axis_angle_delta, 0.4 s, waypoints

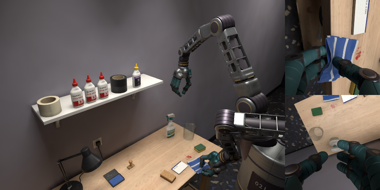R -144 -821 1428, 0 0 -100, 94 -35 0, 24, tips 0 -28 232, 37 25 235, 0 25 234, -37 25 234. L -32 -452 904, 0 -59 -81, -1 -81 59, 1, tips 0 13 230, 37 -15 235, 0 -16 235, -37 -49 235. Camera 1111 103 2103, -60 -68 -42, -75 66 -1

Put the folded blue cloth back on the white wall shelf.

right position: -0.1 0.0 0.0; rotation: 0.05 0.89 -0.45 0.1; gripper: 2.4; thumb: 0.0 0.0 0.0; index: 0.0 0.0 0.0; middle: 0.0 0.1 0.1; ring: 0.0 0.1 0.0
left position: 0.0 -0.2 1.2; gripper: 0.0; thumb: 0.0 0.0 0.0; index: 0.0 -0.1 0.0; middle: 0.0 0.6 -0.2; ring: 0.0 0.1 0.0
